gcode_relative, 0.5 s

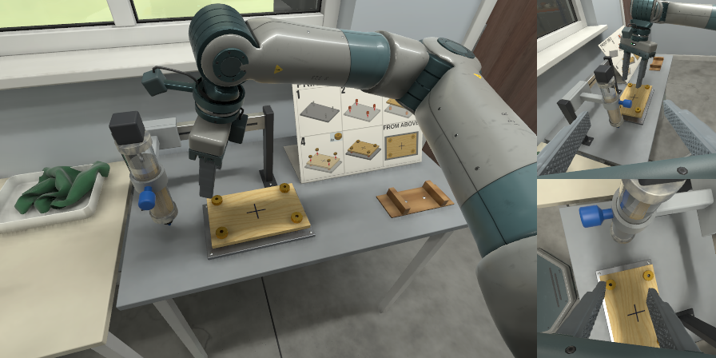R 521 -1 219, 20 18 -96, 93 -35 13, 61. L 402 311 391, 37 -82 -44, -91 -41 0, 110. Base. Head -14 44. Camera 134 -18 573, 70 -17 -70, -24 -97 0

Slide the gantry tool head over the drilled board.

T1 G91 G1 X-18.9 Y33.2 Z25.5 A3.0 B0.4 C-20.5 S61.5
T2 G91 G1 X0.1 Y0.3 Z-0.1
